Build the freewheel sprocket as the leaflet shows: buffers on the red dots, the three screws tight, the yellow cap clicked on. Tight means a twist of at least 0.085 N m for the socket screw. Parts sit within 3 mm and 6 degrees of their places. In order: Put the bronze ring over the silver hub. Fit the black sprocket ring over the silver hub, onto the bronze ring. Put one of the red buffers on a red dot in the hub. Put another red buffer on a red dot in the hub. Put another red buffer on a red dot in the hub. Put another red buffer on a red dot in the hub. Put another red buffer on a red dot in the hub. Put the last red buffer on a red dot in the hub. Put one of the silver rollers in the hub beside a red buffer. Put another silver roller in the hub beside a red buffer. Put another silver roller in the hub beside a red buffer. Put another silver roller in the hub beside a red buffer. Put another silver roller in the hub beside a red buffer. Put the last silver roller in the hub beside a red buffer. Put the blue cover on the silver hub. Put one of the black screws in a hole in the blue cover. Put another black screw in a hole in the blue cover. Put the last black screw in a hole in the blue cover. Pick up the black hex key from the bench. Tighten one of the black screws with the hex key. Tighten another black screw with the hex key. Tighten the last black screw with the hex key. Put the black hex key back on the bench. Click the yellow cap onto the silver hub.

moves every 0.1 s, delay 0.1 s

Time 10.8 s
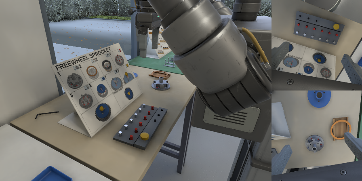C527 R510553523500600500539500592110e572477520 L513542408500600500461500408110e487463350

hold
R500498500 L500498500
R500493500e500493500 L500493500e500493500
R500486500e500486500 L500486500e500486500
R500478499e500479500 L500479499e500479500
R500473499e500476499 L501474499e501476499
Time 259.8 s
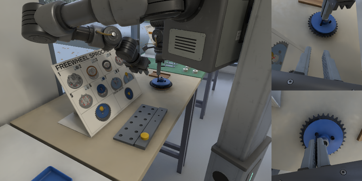C527 R533597495499600500509500600004e572501534 L511583464536571561586500449024e427517399

hold
R501501500500513500500
R501501500500525500500
R501500500499522500500
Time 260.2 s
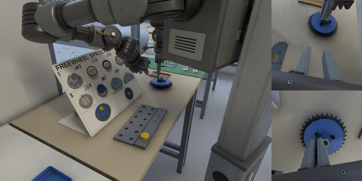C527 R533597495499600500515500599004e572502534 L511583464536571561586500449024e427517399

hold
R500500500500502499500
hold
hold
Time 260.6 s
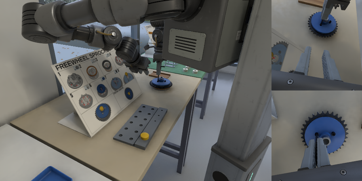C527 R533597495499600499534501594004e573503534 L511583464536571561586500449024e427517399

R501500500500500500500
R501499500500496500500e499495500
R501495500500490500500
R501494500500477500500
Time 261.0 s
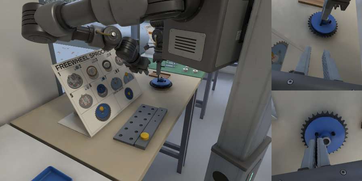C527 R533597495499600500533500594004e572503534 L511583464536571561586500449024e427517399

R500495500500462500500
R500499500500450500500
R500500500500446500500e496492498
R500500501500445500500
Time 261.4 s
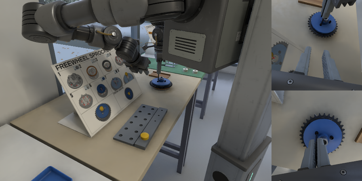C527 R533595495499600500499500600004e572500534 L512583464536571561586500449024e427517399

R500499501500444500500
R500500500500455500500
R500500500500474500500
R500500500
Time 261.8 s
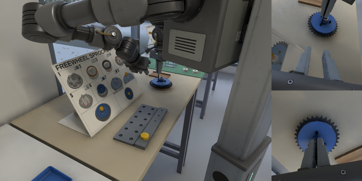C527 R533595495500600499429500570004e571497534 L512583464536571561586500449024e427517399

hold
hold
R500501500
R500503500500501500500
R500505500500503500500
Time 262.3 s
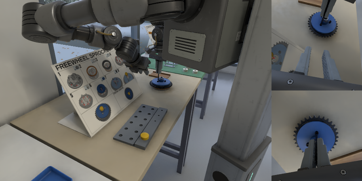C527 R533595495500600499423500564004e571497534 L512583464536571561586500449024e427517399

R500505500500509500500
R500503499500526500500e501503501
R500501499500540500500
R500501499500534500500
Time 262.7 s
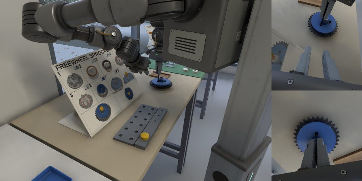C527 R533597495500600499429500570004e571498534 L512583464536571561586500449024e427517399

hold
R500501500
hold
hold
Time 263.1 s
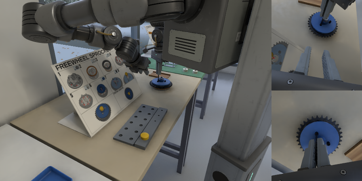C527 R533597495500600500457500591004e571499534 L512583464536571561586500449024e427517399

R500501500500514500500
R500501500500526500500
R500501500500523500500
hold
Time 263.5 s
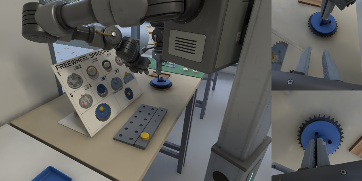C527 R533597495500600500476500597004e571500534 L512583464536571561586500449024e427517399

hold
R500501500500501500500
hold
hold
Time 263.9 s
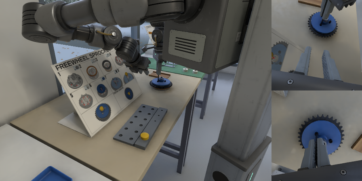C527 R533597495500600500481500598004e571501534 L512583464536571561586500449024e427517399

hold
R500501500500514501500
R500501499500525501500e502503501
R500501499499523500500
hold
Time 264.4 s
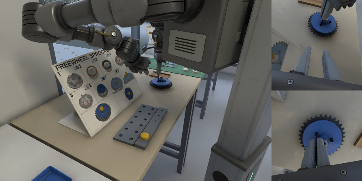C527 R533597495499600500496500600004e572502534 L512583464536571561586500449024e427517399

hold
R501500500
hold
R501500500500507500500
R501500500500520500500
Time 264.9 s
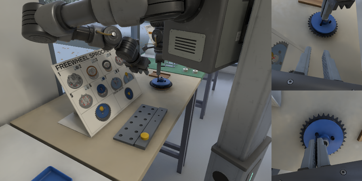C527 R533597495499600499506501600004e572502534 L511583464536571561586500449024e427517399

R501500500500524500500
R501501500500516500500
hold
hold
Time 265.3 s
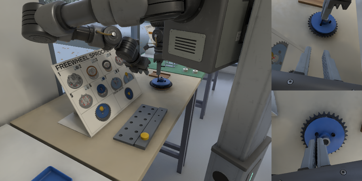C527 R533597495499600500529501596004e573503534 L511583464536571561586500449024e427517399

hold
R500497500500493499500
R500495500500484499500
R500494500500468500500e496490498
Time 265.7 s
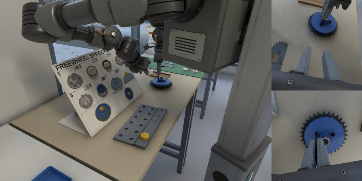C527 R533596495499600500525501597004e573503534 L511583464536571561586500449024e427517399

R500497500500455500500e498488499
R500499500500446500500
R501500500500444500500
R500500500500444500500
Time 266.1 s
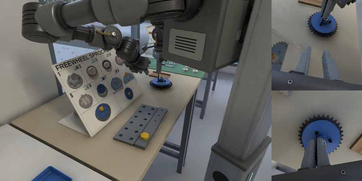C527 R533595495500600499467501595004e571499534 L512583464536571561586500449024e427517399

R500500501500448500500
R500500501500465500500e497493498
hold
hold
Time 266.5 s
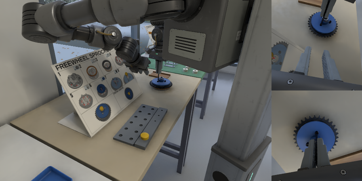C527 R533596495500600499422501563004e571497534 L512583464536571561586500449024e427517399

R500499499500500500500
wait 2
R500502500
R500503500
R500505500500503500500
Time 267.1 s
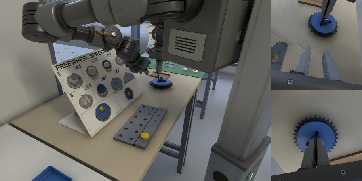C527 R533595495500600499420501561004e570496533 L512583464536571561586500449024e427517399

R500504500500509500500
R500503500500526500500
R500501500500540500500
R501501500500534500500
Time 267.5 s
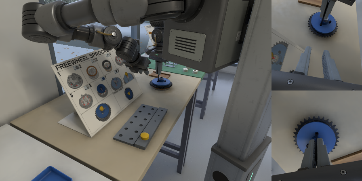C527 R533597495500600499429501571004e570498533 L512583464536571561586500449024e427517399

hold
R501501500500504500500
hold
hold
